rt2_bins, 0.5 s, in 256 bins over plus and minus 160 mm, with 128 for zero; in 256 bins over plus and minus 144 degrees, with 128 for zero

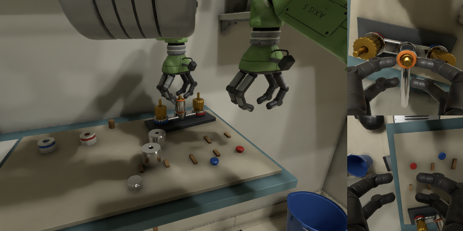R 383 -120 138, 0 0 -100, 0 100 0, 35, tips 19 -26 131, 18 25 131, -18 24 130, -18 -25 131. L 626 16 96, 0 0 -100, -35 94 0, 30, tips 18 25 131, 18 -22 132, -18 -17 129, -18 17 129. Base. Camera -35 187 336, 89 -21 -41, -24 -97 -3

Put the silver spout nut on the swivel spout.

0 128 128 128 128 128 128 184 128 128 128 128 128 128 128 128 128 128 128 128 117 134 147 128 128 130 182 128 129 128 128 126 127 128 123 129 128 133 129 128 128 128
